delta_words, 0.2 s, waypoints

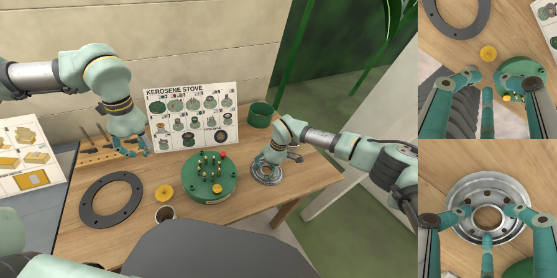R 257 616 414, 0 100 0, -84 0 -54, 56, tips 0 -36 147, 31 18 147, -31 18 147. L -204 378 319, 0 100 -1, -3 1 100, 21, tips 0 19 146, 16 -9 147, -17 -9 147. Base. Camera 638, 0 72 69, 100 0 0

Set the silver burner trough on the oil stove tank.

R right 0 close 9t500505500i495497500m505497500 L right 0 tipaway 0 close 1t500500500i500500500m500500500 B500500500
